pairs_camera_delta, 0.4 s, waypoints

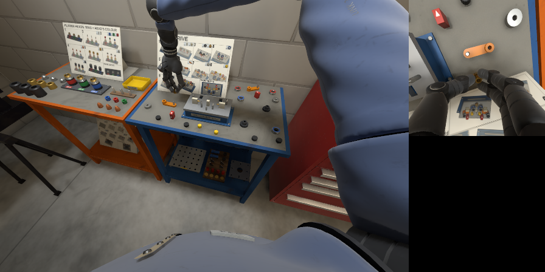R -158 -259 804, -4 61 79, -80 -49 33, 3, tips 0 -15 176, 15 10 178, -15 12 178. Base. Camera 535, 0 -63 -77

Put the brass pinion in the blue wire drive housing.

position x=+96 y=+35 z=-102 rotation rx=+1.1 ry=-0.2 rz=+1.8 grip=-3 thumb thumb_x=+0 thumb_y=+6 thumb_z=-2 index index_x=+0 index_y=-5 index_z=-2 middle middle_x=+0 middle_y=-6 middle_z=-3
